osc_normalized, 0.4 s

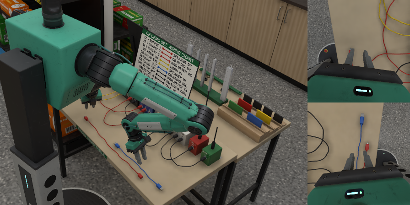R 227 -333 79, 1 -34 -94, -100 -3 0, 29. L 348 142 78, 16 31 -94, 89 -46 0, 29. Base. Camera -738 -1046 1335, 65 46 -60, 61 -79 7

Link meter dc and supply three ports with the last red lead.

[-0.178, -0.095, -0.105, -0.005, -0.002, -0.346, 0.47, -0.172, -0.030, -0.104, 0.001, 0.000, 0.329, 0.47, 0.000, 0.000, 0.000]
